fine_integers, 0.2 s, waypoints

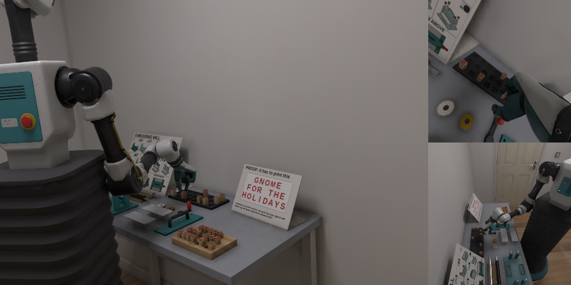R 479 -304 88, -3 8 -100, 86 -51 -6, 10, tips 15 29 124, 15 64 125, 6 43 74, -10 40 66, -21 39 59. Base. Camera -1044 -725 595, 97 17 -20, 16 -98 -8
47930,-30358,8828,-26562,-15153,-269,958,1516,2935,12421,1511,6447,12532,582,4338,7387,-983,4007,6593,-2123,3898,5926,0,0,0

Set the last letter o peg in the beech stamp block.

53928,-26854,8402,-26818,-15241,41,961,1530,2923,12422,1501,6515,12553,569,4345,7423,-990,4060,6546,-2131,3937,5844,4,-1,3
